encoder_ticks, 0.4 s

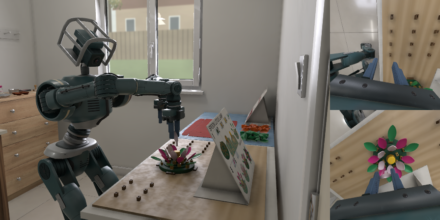R joints 104 3 -102 71 -74 84 72, 501 40 168, 3 1 -100, 12 99 1, 31. L joints 130 82 -122 136 -82 92 138, 301 310 158, 0 0 -100, 100 -7 0, 41. Torso joints 330. Base. Camera 1065 -1068 496, -48 86 -17, 88 48 0
3234,2083,891,2851,1202,2998,2871,31,3530,2987,654,3596,1121,3091,3622,41,330,0,0,2048

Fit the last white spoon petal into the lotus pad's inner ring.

3243,1956,843,2731,1261,2984,3423,26,3531,2987,656,3596,1123,3093,3621,41,329,0,0,2048
